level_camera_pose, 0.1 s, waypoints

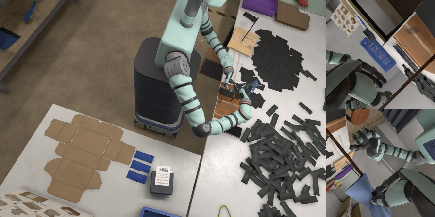R 614 993 615, 79 0 61, -61 0 79, 0, tips 12 31 106, 18 41 105, 4 40 106. L 574 1112 659, 66 14 -74, 75 -3 66, 18, tips 13 -24 104, 18 -54 106, 4 -54 105. Base. Camera 1992, 9 91 41, 100 -10 0
R654748404579500561439500579000t500500500i500500500m500500500 L643778415566514426575497566018t500500500i500500500m500500500 B500500500

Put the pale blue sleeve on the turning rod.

R654749404579500561439500579000t501512496i499493498m500497498 B501500500
